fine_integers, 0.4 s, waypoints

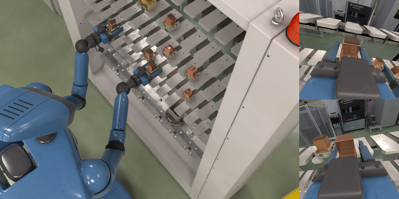R 695 172 1123, 100 1 0, 1 -100 0, 59. L 645 441 1254, 100 1 0, 1 -100 0, 59. Base. Camera 55 -632 2596, 29 39 -87, 78 -62 -2
69456,17178,112350,-22241,-112,-22131,5935,64473,44141,125428,-22200,-109,-22160,5936,0,0,0

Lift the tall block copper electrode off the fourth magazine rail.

64877,15105,112964,-22189,-50,-22178,4038,64203,38648,123100,-22180,-100,-22149,4001,11,-10,-1
